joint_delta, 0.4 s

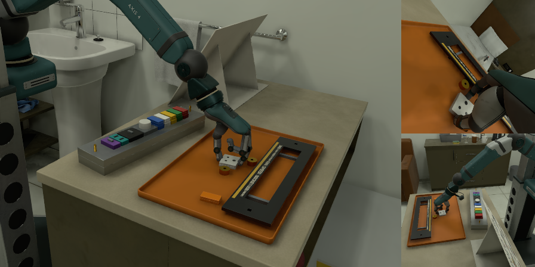R joints 90 51 78 13 -7, 76 -698 19, -8 -1 -100, 11 -99 0, 22, tips 15 21 124, 16 71 125, 6 43 72. Torso joints 559. Base. Camera -716 -991 475, 82 39 -43, 45 -89 6

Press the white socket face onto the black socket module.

R500500500500500484t502525493i502477493m500500495 B500500500
